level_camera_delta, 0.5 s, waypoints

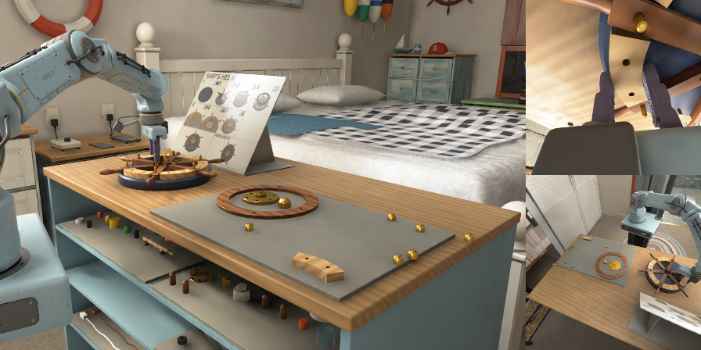R -312 288 1327, 2 100 -1, 47 -1 -88, 28. Base. Camera 332, 0 25 97, 100 -1 0

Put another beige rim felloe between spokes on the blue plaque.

R500504499500500500472 B500500500
